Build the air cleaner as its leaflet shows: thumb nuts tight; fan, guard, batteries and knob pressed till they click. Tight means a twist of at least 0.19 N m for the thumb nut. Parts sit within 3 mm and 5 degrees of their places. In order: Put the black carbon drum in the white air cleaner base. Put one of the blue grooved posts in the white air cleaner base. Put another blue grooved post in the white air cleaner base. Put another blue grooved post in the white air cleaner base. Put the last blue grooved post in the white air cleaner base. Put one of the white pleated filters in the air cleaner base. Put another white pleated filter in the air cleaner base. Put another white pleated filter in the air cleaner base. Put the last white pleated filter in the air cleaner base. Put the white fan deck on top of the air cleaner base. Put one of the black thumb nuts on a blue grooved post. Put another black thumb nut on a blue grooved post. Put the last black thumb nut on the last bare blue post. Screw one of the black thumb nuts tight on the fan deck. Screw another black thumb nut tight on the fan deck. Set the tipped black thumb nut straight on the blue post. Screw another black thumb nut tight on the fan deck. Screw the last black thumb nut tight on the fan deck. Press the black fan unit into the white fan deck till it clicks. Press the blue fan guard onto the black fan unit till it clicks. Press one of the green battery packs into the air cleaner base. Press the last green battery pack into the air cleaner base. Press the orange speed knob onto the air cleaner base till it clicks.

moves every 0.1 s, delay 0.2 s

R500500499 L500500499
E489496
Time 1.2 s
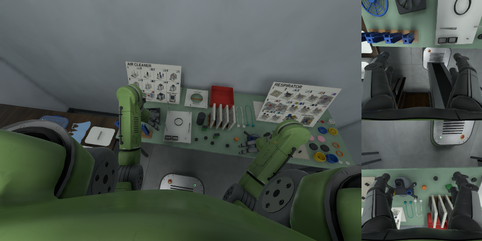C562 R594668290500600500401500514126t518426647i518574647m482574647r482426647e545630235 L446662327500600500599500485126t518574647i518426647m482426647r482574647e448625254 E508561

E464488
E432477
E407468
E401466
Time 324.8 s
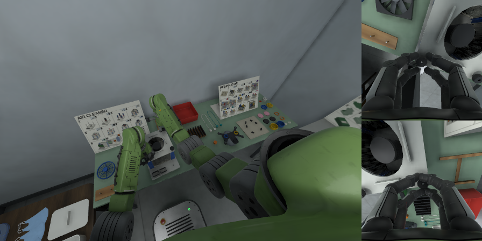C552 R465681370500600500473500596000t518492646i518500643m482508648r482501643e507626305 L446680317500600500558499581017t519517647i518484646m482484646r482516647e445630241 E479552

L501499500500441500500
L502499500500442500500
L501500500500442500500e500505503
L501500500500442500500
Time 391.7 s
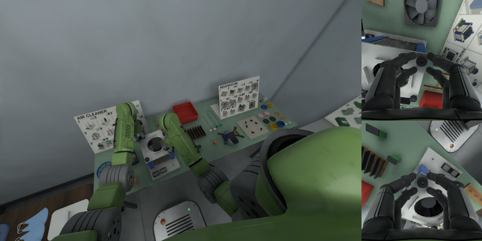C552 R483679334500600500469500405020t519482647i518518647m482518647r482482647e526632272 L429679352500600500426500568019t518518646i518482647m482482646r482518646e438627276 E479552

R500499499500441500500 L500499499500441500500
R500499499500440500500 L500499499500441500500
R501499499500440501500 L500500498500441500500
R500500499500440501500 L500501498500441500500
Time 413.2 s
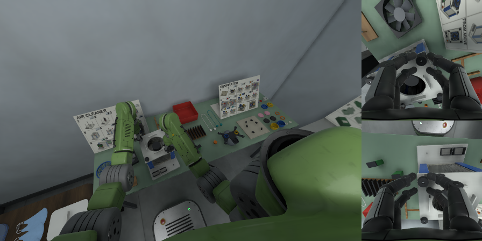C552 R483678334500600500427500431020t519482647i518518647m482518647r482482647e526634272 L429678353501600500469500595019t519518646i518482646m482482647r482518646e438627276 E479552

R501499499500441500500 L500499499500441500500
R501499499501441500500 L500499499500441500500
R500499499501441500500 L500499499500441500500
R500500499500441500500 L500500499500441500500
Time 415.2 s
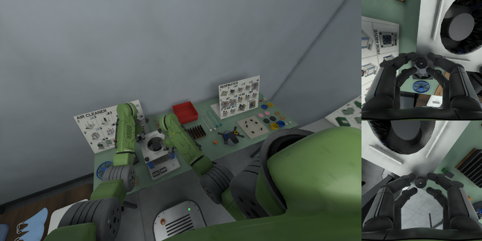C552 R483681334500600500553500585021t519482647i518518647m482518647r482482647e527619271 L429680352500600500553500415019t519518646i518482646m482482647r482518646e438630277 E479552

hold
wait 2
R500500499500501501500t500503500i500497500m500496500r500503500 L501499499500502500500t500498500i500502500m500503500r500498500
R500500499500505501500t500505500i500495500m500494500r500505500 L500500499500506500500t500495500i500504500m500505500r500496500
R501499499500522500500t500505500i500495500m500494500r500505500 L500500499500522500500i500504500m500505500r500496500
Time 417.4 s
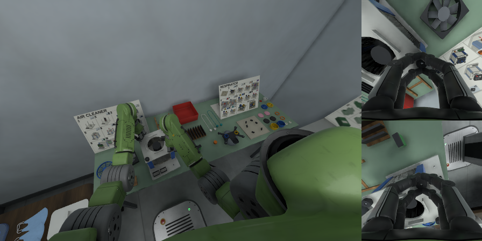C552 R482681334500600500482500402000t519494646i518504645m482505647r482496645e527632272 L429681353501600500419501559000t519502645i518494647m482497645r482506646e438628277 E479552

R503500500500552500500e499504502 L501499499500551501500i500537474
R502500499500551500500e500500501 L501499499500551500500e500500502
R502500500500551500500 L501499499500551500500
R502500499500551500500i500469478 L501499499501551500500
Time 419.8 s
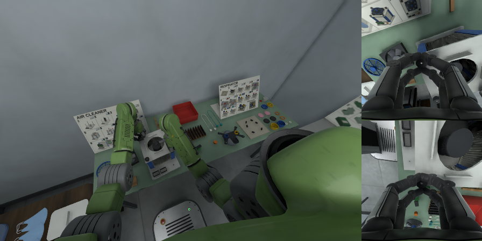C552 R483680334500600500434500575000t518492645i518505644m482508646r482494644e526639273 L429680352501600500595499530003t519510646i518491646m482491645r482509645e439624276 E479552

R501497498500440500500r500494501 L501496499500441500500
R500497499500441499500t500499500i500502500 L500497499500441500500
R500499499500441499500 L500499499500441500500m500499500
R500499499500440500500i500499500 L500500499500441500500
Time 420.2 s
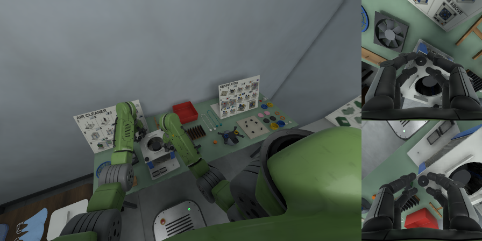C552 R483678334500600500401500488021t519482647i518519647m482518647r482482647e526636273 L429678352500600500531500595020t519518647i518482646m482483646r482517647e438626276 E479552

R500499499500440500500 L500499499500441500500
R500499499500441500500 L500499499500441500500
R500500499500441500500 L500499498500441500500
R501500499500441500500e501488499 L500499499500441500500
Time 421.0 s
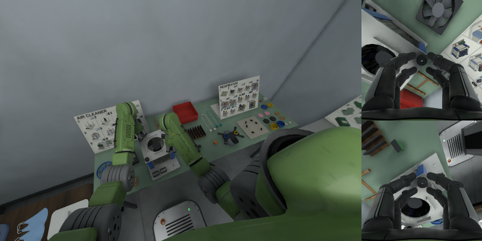C552 R483679334500600500514500401021t519482647i518518647m482518647r482482647e526629272 L429679352500600500405500530020t519518647i518482646m482482646r482518647e438629276 E479552

R501499500500440500500 L501499499500441500500
R501500499500441500500 L500501499500441500500
R500502499501441500500 L500501499500441500500
R500502499501441500500 L500502498500441499500
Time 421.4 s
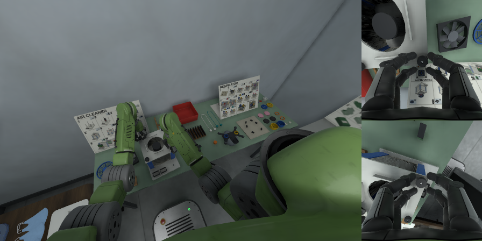C552 R483679334500600499584500445021t519482647i518518647m482518647r482482647e527625271 L429679353500600500414500449020t519518647i518482646m482482646r482518647e438629277 E479552

R500503498500441500500 L500502499501441500500
R500503499500441500500 L500503499501441500500
R500503499500441501500 L500503499500441500500
R501501499500444501500 L500501499500444500500
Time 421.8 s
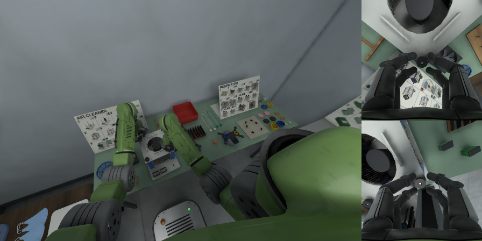C552 R483681334500600500593500537021t519482647i518518647m482518647r482482647e527623271 L429681353500600500492500400020t519518647i518482646m482482646r482518647e438630277 E479552

R501500499500450500500 L500500499500451500500
R500499499500466500500 L500499499500466500500
R500499498500482500500 L500499498500482500500
R500499499500493500500 L500499498501493500500
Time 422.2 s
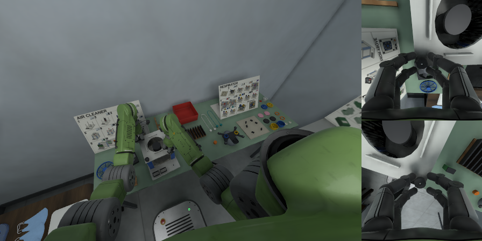C552 R483681334500600500558500582021t519482647i518518647m482518647r482482647e527620271 L429681353500600499547500412020t519518647i518482646m482482646r482518647e438630277 E479552

R500499499e499503501
Re499503501
hold
hold
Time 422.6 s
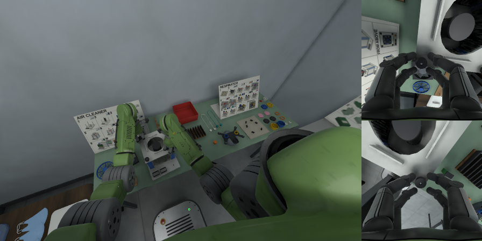C552 R483681334500600500552500585021t519482647i518518647m482518647r482482647e527620271 L429681352500600500553500415020t519518647i518482646m482482646r482518647e438631276 E479552

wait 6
R501500499500501500500t500505500i500494500m500495500r500505500 L500499499500501500500t500495500i500505500m500505500r500495500
R501500499500505500500 L500499499500505500500
R500499499501522500500t500505500i500494500m500495500r500505500 L500499498500521500500t500495500m500505500r500495500
R500499499501539500500t500505500i500494500m500494500r500505500 L500499498500539500500t500495500i500505500m500505500r500495500
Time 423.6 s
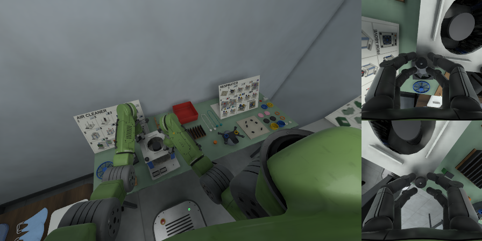C552 R483681334500600500554500584015t519484647i518516647m482516647r482484647e527620271 L429681352500600500551500414015t519515647i518484646m482484647r482515647e438630277 E479552

R500499499500549500500t500501500i500494500m500495500r500505500 L500500498500549500500t500495500i500505500m500505500r500495500
R500499499500551500500t500499500i500494500m500494500r500505500 L500499499500551500500t500495500i500505500m500505500r500495500
R500499499500551500500i500495500m500494500r500505500 L500499499500551500500t500495500i500505500m500505500r500495500
R501500499500551500500t500501499i500498499m500498499r500501499 L500499500500551500500t500496500i500505500m500505500r500495500
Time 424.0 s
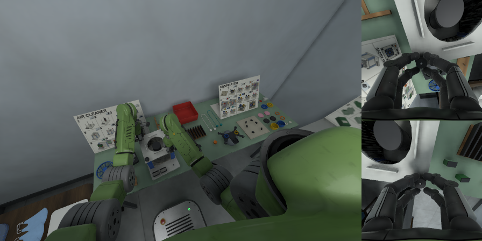C552 R483681334500600500590500543005t519488647i518508647m482509647r482490647e527623271 L429681352500600500499500400003t519509647i518490647m482490647r482510647e438630276 E479552

R501500500500551500500t500509497i500490495m500490495r500510496 L500500499500551500500t500497499i500504499m500504499r500496499
R500499500500551500500t500518492i500478487m500478487r500521488 L500499499500551500500t500488494i500516492m500516492r500483492
R500499500500551500500t500524487i500469478m500467477r500532478 L500499499500551500500t500479488i500529483m500528483r500471482
R500499501500552500500t500524486i500468476m500465475r500533476 L501499499500551500500t500474483i500536474m500536474r500463473
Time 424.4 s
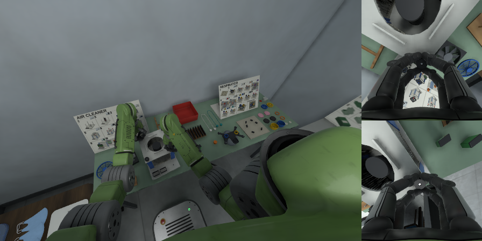C552 R483681334500600500596500472000t519491645i518503645m482506646r482495646e527627271 L429681353500600500433500426000t519506647i518493647m482494647r482507647e438630277 E479552

R501499501501552500500i500468477m500467477r500530479 L501499499500551501500i500536475m500535475
R501499501501551499500m500467477 L502499499500551501500r500464474
R501499501500551500500 L502499499500552500500
R502499501500551500500 L502499499500551500500
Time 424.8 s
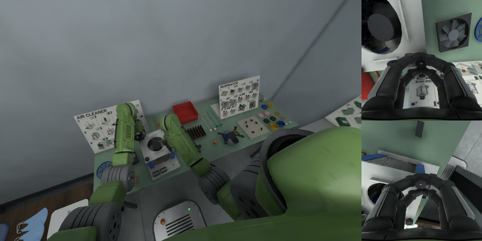C552 R483681334500600500553500415000t519493645i518502645m482505645r482497644e527630271 L429681353500600500401500490000t519503645i518494646m482496646r482505646e439629276 E479552

R502499501500551500500 L501499499500551500500t499478486m500532477r500466476
R503500501500551499500 L501500498500551500500r500465475
R503500501500552499500 L501500498500551500500
R503500501500552500500m500464475 L501500499500551500500
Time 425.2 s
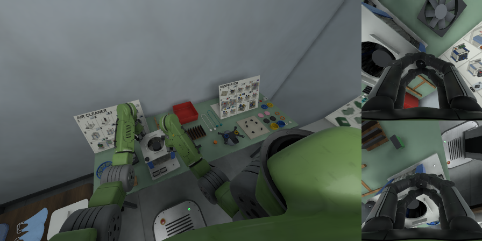C552 R482680334499600500483500402000t519493645i518502645m482507646r482498644e527633272 L429681353500600500419500559000t519502645i518494646m482498645r482505646e439628276 E479552

R503500500500552500500e499504501 L501500499500551500500
R502500499500551500500m500466476 L501499499501551500500
R502500499500551500500 L501499498501551500500
R501500499500551500500 L500499498501551500500
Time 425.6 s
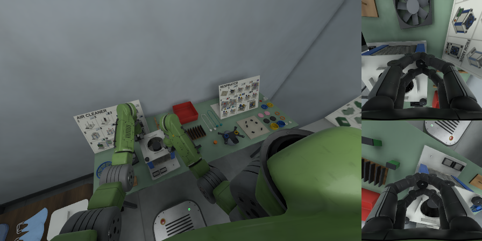C552 R483681334500600500421500439000t519493645i518502645m482505646r482499643e526636272 L429682352501600500479500598000t519502645i518493647m482497645r482506647e438627276 E479552

R500500499500551500500 L500499499500551500500t499477485
R499500500500551500500 L501499500500551500500
R500500500500552500500 L501499500500551500500
R500500500500552500500 L501499500500551500500
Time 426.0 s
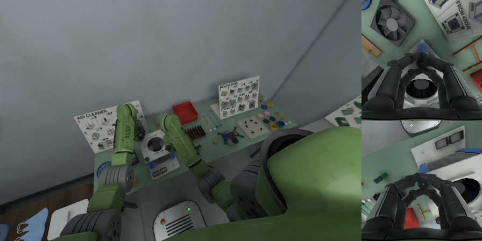C552 R483681334500600500400500507000t519492645i518501644m482506646r482499643e526639273 L429682352501600500549500587000t519502645i518493647m482498644r482504646e438626276 E479552

R500499501500551500500 L501499499501551500500
R500500502500551500500m500464474 L501499500501551500500
R501500503500551500500m500465475 L501500500500551500500
R502500502500548500500 L501500500500548500500r500463473
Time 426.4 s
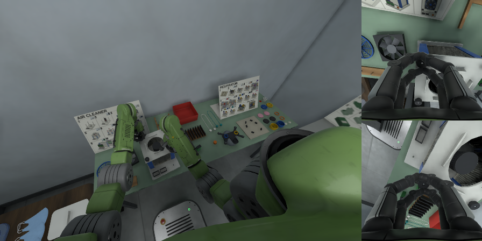C552 R482681334500600500430500572000t519490646i518499644m482506646r482500643e525642274 L429681353500600500595499532000t519501644i518493647m482498645r482506647e438624276 E479552

R502499501500531500500 L501499499500531500500i500537474
R503500501501513499500
R503500502m500463474r500527481 L501499499500502500500t500480488i500535477m500529481r500465477
Lt500479487i500536475m500530479r500464475
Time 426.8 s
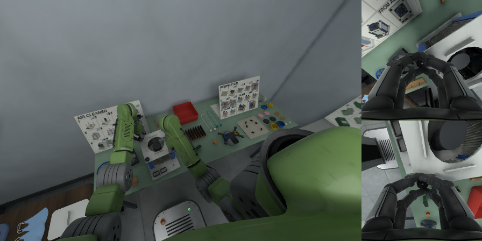C552 R483681334499600500478500597000t519490646i518499644m482508647r482500643e525643274 L429681353501600500597499478000t519501645i518492647m482498645r482507647e438623276 E479552

Lt499485491i500529482m500524486r500470482
Lt499491495i500521489m500515492r500479489
Lt499491496i500520490m500514493r500480490
R503499502500488500500t500523488i500475482m500466477r500524485 L502499499500487501500t499493497i500517491m500512494r500483491
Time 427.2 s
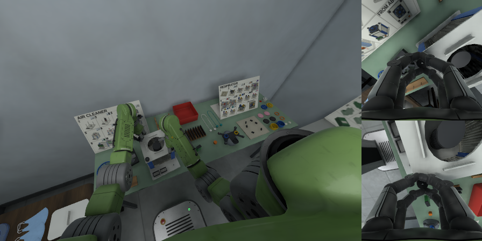C552 R482681334500600500478500598000t519490646i518499644m482508647r482500642e525643274 L429681353501600500597499477000t519501645i518492647m482497645r482507648e438623276 E479552

R503497502500465500500t500511494i500491493m500482489r500508495 L502497499500465500500t499502499i500507495m500502498r500494495
R503496502501448500500t500497499i500510500m500502497r500489502 L502496499500448500500t500512500i500494498m500490500r500507498
R502496500501441500500t500491501i500517502m500510499r500482504 L501496499500442500500t500515501i500490499m500486501r500511499
R502496499501440500500i500518504 L501496499500441500500i500490501
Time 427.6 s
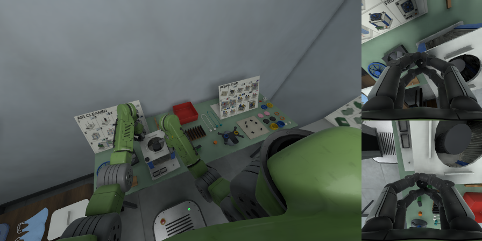C552 R483681334500600500441500581000t519492644i518501643m482509646r482498643e525641274 L429681352501600500598499520000t518507645i518492646m482494645r482508646e438624276 E479552

R501496499500440500500i500515503r500491502 L500496499500441500500
R501497499500440500500i500505501 L500496499500441500500
R500498499500441499500 L500498499500441500500
R500499499500441499500i500498500 L500499499500441500500
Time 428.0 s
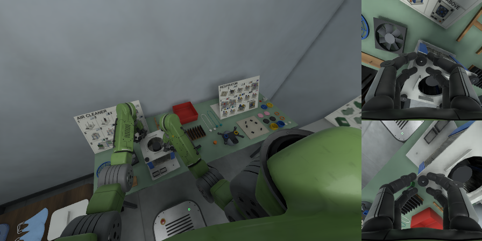C552 R483679334499600500400499508022t519482646i518520647m482518646r482482646e526638273 L429679352500600500551499586019t519518646i518482647m482483646r482518646e438625276 E479552

R500499499500441500500 L500499499500441500500
R500500499500441500500i500499500 L500499499500441500500
R500500498500441500500 L501499499500441500500
R500499498500440500500 L501499499500441499500
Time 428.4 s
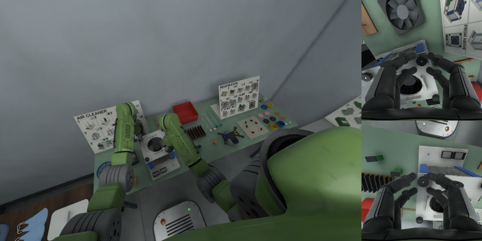C552 R483679334500600500427500431020t519482647i518518647m482518646r482482646e526635272 L429679352500600501469499595020t519518646i518482647m482482646r482518646e438627276 E479552

R501499499500441501500 L500499499500441499500
R500499499500441501500 L500500498500441500500
R500500499501441500500e501488499 L500499499500441500500
R500499499501441500500 L500499499500441500500
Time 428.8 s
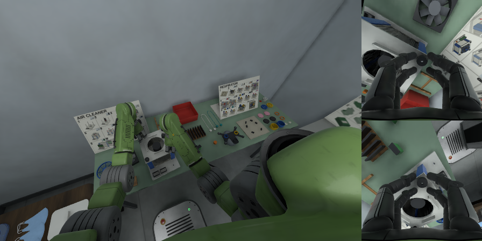C552 R483679334500600500514500401020t519482647i518518647m482518646r482482646e526632272 L429679352500600501405500530020t519518646i518482647m482482646r482518646e438628276 E479552

R501499498500441500500 L500499499500440500500
R500500498500441500500 L500501498500441500500
R500501499501441500500 L500501499500441499500
R500502499500441500500 L500502499500441499500
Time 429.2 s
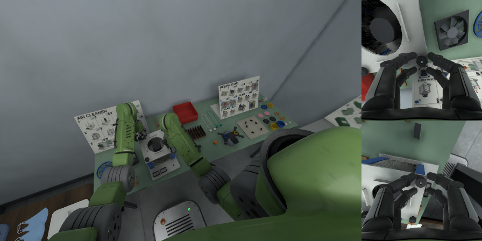C552 R483680334500600500584500445020t519482647i518518647m482518646r482482646e527627271 L429680352500600500414500449020t519518646i518482647m482482646r482518646e438629276 E479552

R500503499500441500500 L500502499500441500500
R501503499500441500500 L500502499500441500500
R501503499500441501500 L501502499500441500500
R500501499500443501500 L501502498500443500500
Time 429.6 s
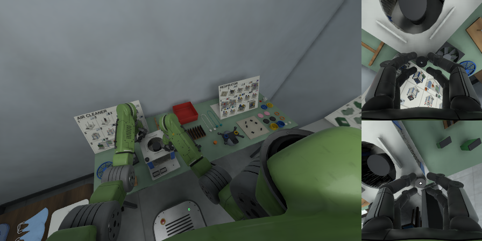C552 R483681334500600500599500516020t519482647i518518647m482518646r482482646e527625271 L429681352500600500471500404020t519518646i518482647m482482646r482518646e438630276 E479552

R500500499500446500500 L500500499500446500500
R500500498500457500500 L500499499500457500500
R500500499500475500500 L500499499500475500500
R500499499501489500500 L500500498500489500500
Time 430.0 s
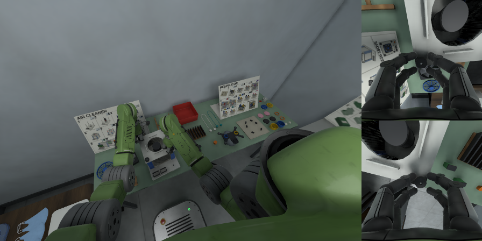C552 R483682334500600500558500581020t519482647i518518647m482518646r482482646e527622271 L429681352500600499548499412020t519518646i518482647m482482646r482518646e438630277 E479552

R501499499501496500500 L500499499501496500500
hold
hold
R500499499 L500499499500500500500
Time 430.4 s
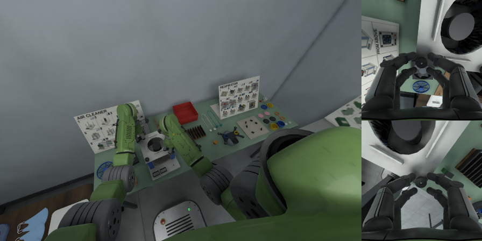C552 R483682334500600500553499585020t519482647i518518647m482518646r482482646e527622270 L429681352500600500553500415020t519518646i518482647m482482646r482518646e438630276 E479552

hold
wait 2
R500500499
hold
hold
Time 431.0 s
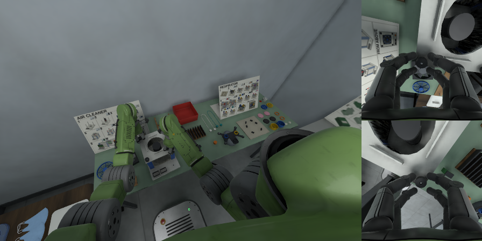C552 R483682334500600500553500584020t519482647i518518647m482518646r482482646e527622270 L429681352500600500553500415020t519518646i518482647m482482646r482518646e438630276 E479552

R500500499
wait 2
R500499499500501500500t500503500i500497500m500498500r500502500 L500500499500501500500t500498500i500503500m500502500r500498500
R501499499500505500500t500505500i500495500m500495500r500505500 L500500498500505500500t500495500i500505500m500504500r500496500
R501499499500522500500t500505500i500495500 L500499498500522500500i500505500m500504500r500496500
R500499499500540500500t500505500i500495500m500495500r500505500 L501499499500540500500t500495500i500505500m500504500r500496500
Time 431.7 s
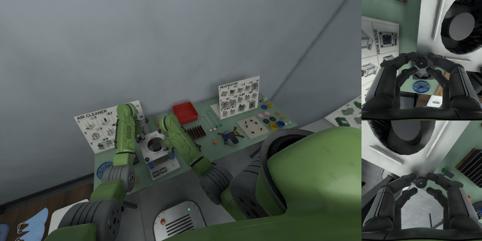C552 R483682334500600500556500583015t519485647i518516647m482516646r482484646e527622270 L429682352500600500550500414015t519516646i518484647m482484646r482517646e438630276 E479552

R500499499500549500500t500505500i500495500m500495500r500505500 L501499499500549500500t500495500i500505500m500504500r500496500
R500500499500551500500t500505500i500495500m500495500r500505500 L500499499500551500500t500495500i500505500m500504500r500496500
R501500499500551500500t500505500i500495500m500495500r500505500 L500499499500551500500t500495500i500505500m500504500r500496500
R500500499500551500500t500500499i500495500m500495500r500505500 L500499498500551500500t500495500i500505500m500505500r500495500
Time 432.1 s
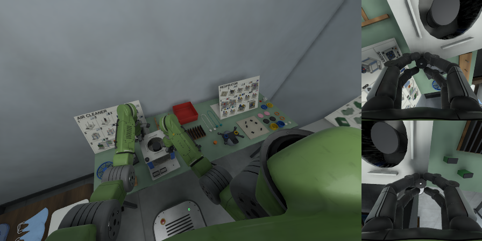C552 R483682334500600500594500534004t519490647i518510647m482510647r482490647e527625271 L429681352500600500490500401003t519509646i518490647m482489646r482512646e438630276 E479552

R500499499500551500500t500498500i500496500m500495500r500502500 L501499498500551500500t500496500i500504500r500495500
R500499499501551500500t500511495i500486493m500487493r500513493 L500499499500551500500m500505500r500495500
R500499499501551500500t500522490i500474484m500474484r500526484 L500499499500551500500t500494497i500509496m500507497r500493497
R500499500500551500500t500527484i500467475m500466475r500534475 L500500499500551500500t500484492i500524487m500520489r500479489
